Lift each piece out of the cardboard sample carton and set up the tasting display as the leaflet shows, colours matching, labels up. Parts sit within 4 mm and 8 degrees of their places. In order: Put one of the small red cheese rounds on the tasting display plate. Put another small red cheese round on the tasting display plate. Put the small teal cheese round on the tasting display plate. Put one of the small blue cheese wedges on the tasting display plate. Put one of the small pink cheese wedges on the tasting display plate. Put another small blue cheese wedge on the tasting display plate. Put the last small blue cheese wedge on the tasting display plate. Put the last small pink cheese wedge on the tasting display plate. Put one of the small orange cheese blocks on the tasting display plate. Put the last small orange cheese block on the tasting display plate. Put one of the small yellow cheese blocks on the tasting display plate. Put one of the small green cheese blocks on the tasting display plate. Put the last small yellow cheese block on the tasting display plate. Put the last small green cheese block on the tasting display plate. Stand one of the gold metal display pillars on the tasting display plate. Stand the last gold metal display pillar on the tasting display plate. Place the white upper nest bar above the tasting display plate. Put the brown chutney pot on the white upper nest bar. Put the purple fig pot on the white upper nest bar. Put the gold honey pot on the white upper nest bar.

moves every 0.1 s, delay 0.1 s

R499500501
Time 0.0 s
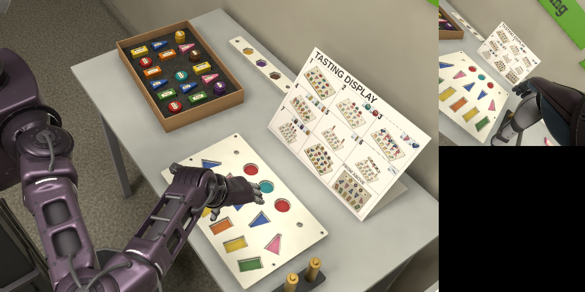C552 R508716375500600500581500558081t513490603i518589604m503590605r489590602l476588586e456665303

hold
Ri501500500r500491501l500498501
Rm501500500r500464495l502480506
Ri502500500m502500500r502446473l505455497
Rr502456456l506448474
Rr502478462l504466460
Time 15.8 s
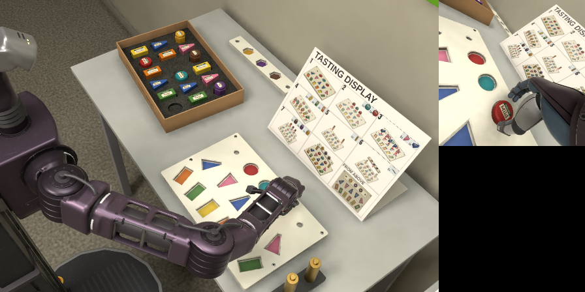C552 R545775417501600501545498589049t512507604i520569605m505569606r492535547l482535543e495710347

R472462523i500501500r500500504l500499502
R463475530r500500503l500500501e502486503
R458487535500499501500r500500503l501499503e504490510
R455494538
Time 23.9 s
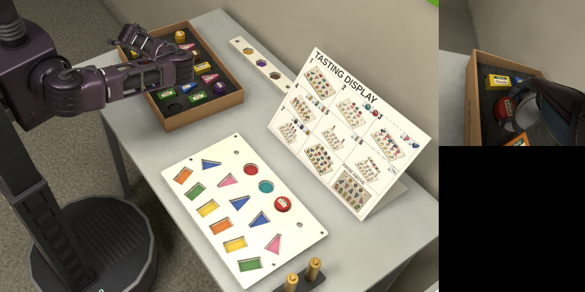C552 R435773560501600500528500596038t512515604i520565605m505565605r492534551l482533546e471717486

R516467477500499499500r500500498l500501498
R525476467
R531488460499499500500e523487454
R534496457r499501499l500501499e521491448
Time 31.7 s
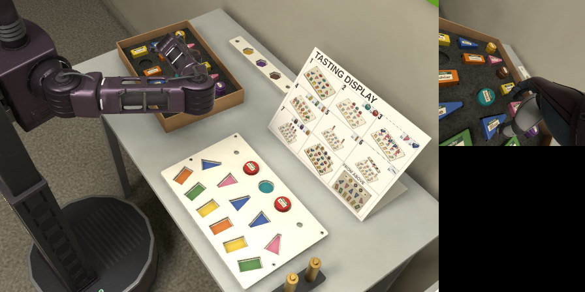C552 R471763536500600500550500587056t512505604i520574606m506574605r492534555l482533550e485705454

R485512521500503500500
R493511510
R497508503
R498504500
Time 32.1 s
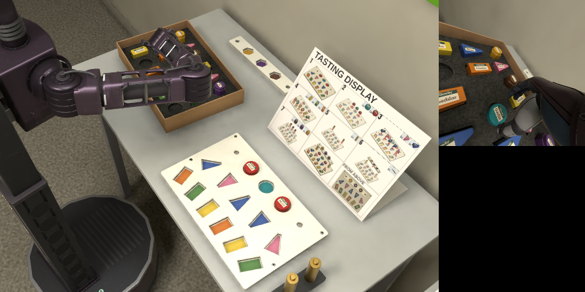C552 R467767542500600500552501585056t512505604i520574606m506574605r492534555l482533550e484709461

hold
hold
hold
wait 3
R499500499
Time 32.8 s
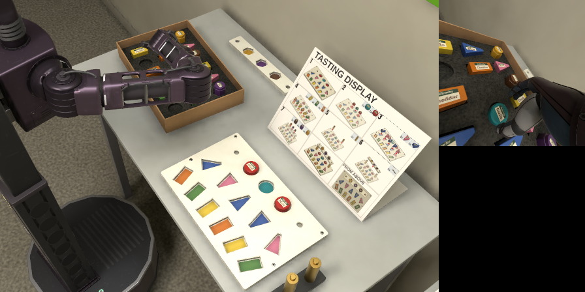C552 R467768542500600500552500585056t512505604i520574606m506574605r492534555l482533550e484709461

hold
hold
hold
R499510500t501503500i499501500m500499500
R499520500t501509500i499498500m500496500r500500499l500500499
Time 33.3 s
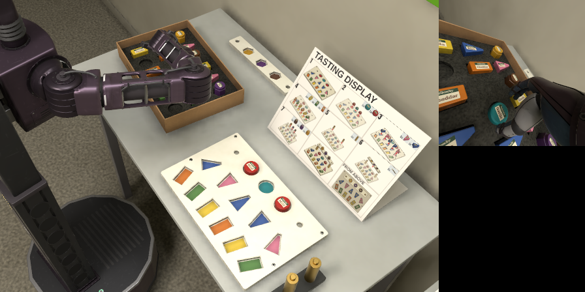C552 R467768542500600500552500585056t512505604i520574606m506574605r492534555l482533550e484710461

R499522500t500503500i500501500m500499500r500499500l501500500
R499516500t500509500i500496500m500495500r500500499l500500499
R499508500t500497500i500498500m499500500r500500501l500500501
Rt500496500m500501500
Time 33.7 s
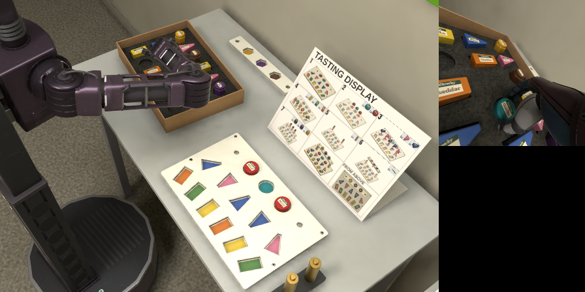C552 R467776541500600500552500585049t513511604i520574606m505571605r492533555l482533550e483714461

Rm500502500
hold
Ri500499499m500501500
Rt500506500i500490499m500490500
R499499500t500507500i500493500m500492500
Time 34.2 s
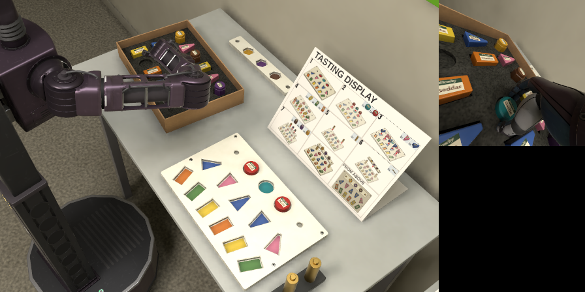C552 R467776541500600500552500585051t513507604i520571605m505571605r492534556l482533551e483715461

Ri500499500m500497500r500500499l500500499
Rt501512499i500498500m500497499r500500497l500500498
Rt501518497i499494499m500493498l501500498
R498499500m500491498l501500498
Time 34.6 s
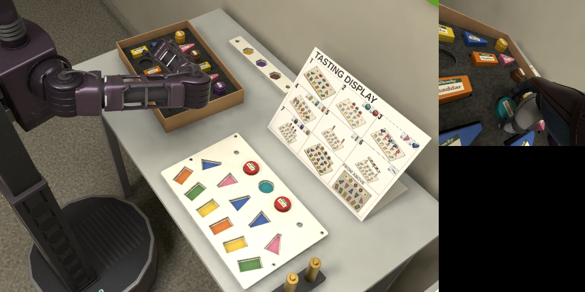C552 R467776541500600500552500585040t513514605i520567605m505567605r492534554l482533549e483715461

R498498500t501517496i499490498m500488497r500500498l501500498
R499496500r500500498
R499488500i499490499r500500498l500500498
R499478500r500500498l500500498e503483499
